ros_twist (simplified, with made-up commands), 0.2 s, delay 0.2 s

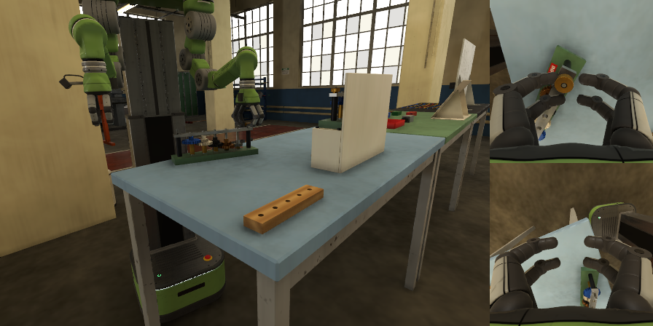R 420 -266 1023, 0 1 -100, -99 12 0, 35, tips 18 -26 130, 18 25 131, -18 25 131, -18 -25 131. L 415 235 966, 0 -1 -100, 94 33 0, 27, tips 18 17 131, 18 -26 133, -18 -17 131, -18 17 131. Base. Camera 1320 -310 1118, -83 48 -27, 51 86 -3

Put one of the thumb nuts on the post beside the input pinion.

right_twist: {linear: {x: 0.006, y: -0.006, z: -0.004}, angular: {x: 0.00, y: 0.00, z: 0.00}}
right_gripper: {position: 0.035}
right_thumb: {thumb_x: 0.000, thumb_y: 0.000, thumb_z: 0.000}
right_index: {index_x: 0.000, index_y: 0.000, index_z: 0.000}
right_middle: {middle_x: 0.000, middle_y: 0.000, middle_z: 0.000}
right_ring: {ring_x: 0.000, ring_y: 0.000, ring_z: 0.000}
left_twist: {linear: {x: 0.017, y: -0.012, z: -0.001}, angular: {x: -0.01, y: 0.00, z: 0.90}}
left_gripper: {position: 0.012}
left_thumb: {thumb_x: 0.000, thumb_y: 0.000, thumb_z: 0.000}
left_index: {index_x: 0.000, index_y: 0.018, index_z: -0.009}
left_middle: {middle_x: 0.000, middle_y: 0.000, middle_z: 0.000}
left_ring: {ring_x: 0.000, ring_y: 0.000, ring_z: 0.000}
cmd_vel: {linear: {x: 0.001, y: -0.001}, angular: {z: 0.00}}
